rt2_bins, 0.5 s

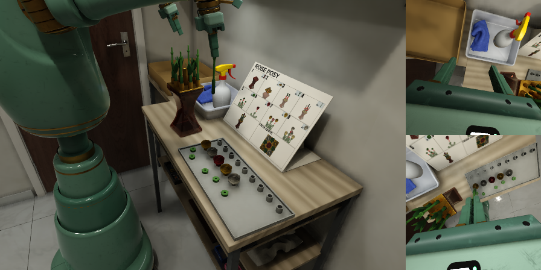R 460 -218 1179, 15 -6 -99, -28 -96 2, 4. L 566 261 1162, 38 -4 -93, -12 -99 0, 70. Base. Camera -7 -906 1393, 45 72 -53, 85 -52 1

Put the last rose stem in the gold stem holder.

0 118 200 188 127 130 130 255 128 128 128 128 128 128 92 128 128 128
